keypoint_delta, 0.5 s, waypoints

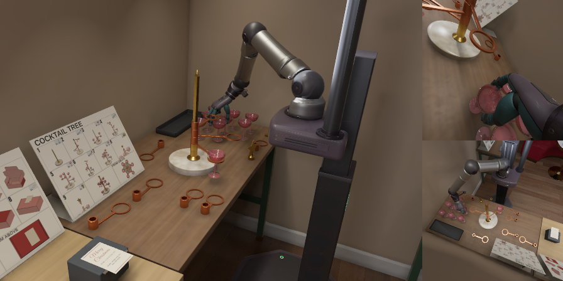R 80 669 1746, 0 100 0, -94 0 -34, 69, tips 15 9 125, 24 96 127, 6 89 125, -10 41 57, -21 41 51. Base. Camera 775, 2 41 91, 100 -6 0

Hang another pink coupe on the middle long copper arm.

R500494500487500495514500506t499509500i500500500m500492499r499501499l500501500 B500500500
